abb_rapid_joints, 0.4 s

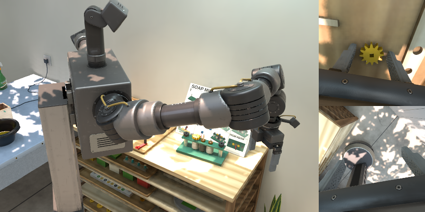R joints 119 42 -115 97 -83 21 142, 533 -353 373, 0 0 -100, 0 -100 0, 110. L joints 63 95 -130 97 -23 -4 30, 144 652 19, 0 0 -100, -85 -52 0, 60. Torso joints 908. Base. Camera -66 -1075 1029, 27 84 -47, 95 -30 2
T_ROB_R: MoveAbsJ [119.4,42.1,-115.0,97.2,-83.0,20.7,141.7], vmax, fine, tool0;
T_ROB_R: g_MoveTo 110.0;
T_ROB_L: MoveAbsJ [63.4,95.0,-130.3,97.0,-23.3,-4.4,29.9], vmax, fine, tool0;
T_ROB_L: g_MoveTo 60.0;
Set_torso [908.4];
Set_base [0.0,0.0,0.0];

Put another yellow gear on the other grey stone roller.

T_ROB_R: MoveAbsJ [119.4,42.1,-114.9,97.3,-83.0,20.7,141.7], vmax, fine, tool0;
T_ROB_L: MoveAbsJ [63.4,95.0,-130.4,97.0,-23.2,-4.5,29.9], vmax, fine, tool0;
T_ROB_L: g_MoveTo 33.0;
Set_base [-0.1,0.0,0.0];
